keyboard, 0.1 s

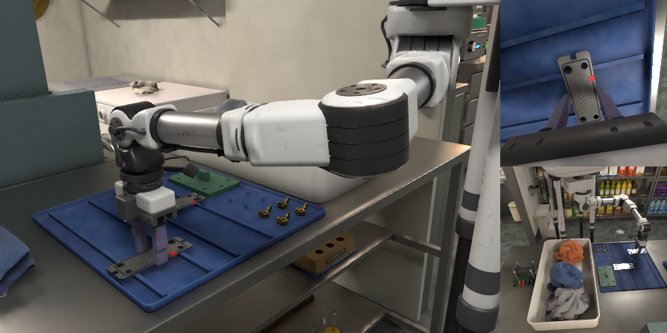R -182 377 652, -1 100 0, 71 1 -71, 49. Base. Camera 403, -1 33 94, 100 3 0

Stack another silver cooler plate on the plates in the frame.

> d2 r14 w3 x11
